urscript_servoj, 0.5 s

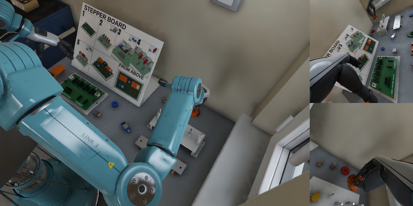R joints -28 54 32 107 41 -61 31, 350 -577 164, 0 0 -100, 86 -51 0, 4, tips 15 36 124, 21 57 125, 5 52 126. L joints 38 20 -59 119 33 -79 18, 367 -15 180, 0 0 -100, -59 80 0, 96, tips 15 12 123, 21 -106 124, 4 -106 125. Torso joints 408. Base. Camera -119 -539 786, 57 12 -81, 31 -95 7
servoj([-0.4871, 0.9369, 0.5587, 1.8636, 0.7213, -1.0704, 0.5387]) # right
rq_move(245) # right
set_thumb([0.015, 0.036, 0.124]) # right
set_index([0.021, 0.057, 0.125]) # right
set_middle([0.005, 0.052, 0.126]) # right
servoj([0.6702, 0.3564, -1.0240, 2.0706, 0.5717, -1.3835, 0.3119]) # left
rq_move(0) # left
set_thumb([0.015, 0.012, 0.123]) # left
set_index([0.021, -0.106, 0.124]) # left
set_middle([0.004, -0.106, 0.125]) # left
set_torso([0.408])
set_base([0.000, 0.000, 0.0000])

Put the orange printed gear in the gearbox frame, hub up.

servoj([-0.5741, 0.8603, 0.5869, 1.9757, 0.6578, -1.0115, 0.4942]) # right
rq_move(255) # right
set_thumb([0.017, 0.059, 0.114]) # right
set_index([0.020, 0.041, 0.118]) # right
set_middle([0.005, 0.043, 0.121]) # right
